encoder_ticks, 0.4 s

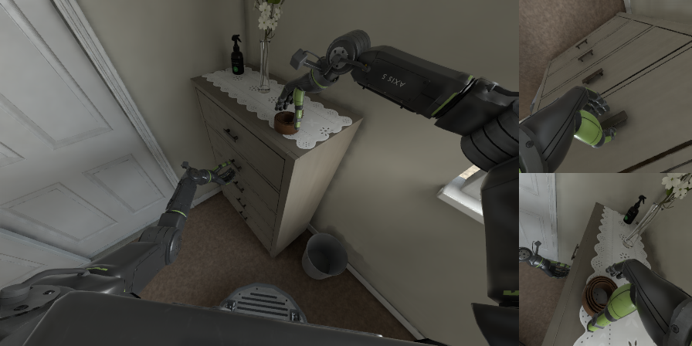R joints 101 24 -89 75 -86 59 -154, 596 -18 1070, -11 18 -98, 86 50 0, 96, tips 15 -12 123, 21 106 124, 4 106 125, -13 107 122, -28 104 102. L joints 30 12 2 48 59 -48 111, 664 229 725, 81 -59 1, -1 0 100, 34, tips 15 -22 124, 21 -71 125, 4 -72 125, -12 -72 122, -27 -74 109. Torso joints 403. Camera 101 10 1368, 64 8 -76, 12 -99 0
3192,2324,1038,2897,1070,2725,292,96,15,-12,123,21,106,124,4,106,125,-13,107,122,-28,104,102,2393,2180,2065,2596,2720,1504,3308,34,15,-22,124,21,-71,125,4,-72,125,-12,-72,122,-27,-74,109,403

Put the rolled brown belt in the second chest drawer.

3175,2328,1032,2904,1056,2707,296,96,15,-12,123,21,106,124,4,106,125,-13,107,122,-28,104,102,2453,2153,2058,2502,2716,1538,3280,35,15,-22,124,21,-72,125,4,-72,125,-13,-72,122,-27,-74,109,404
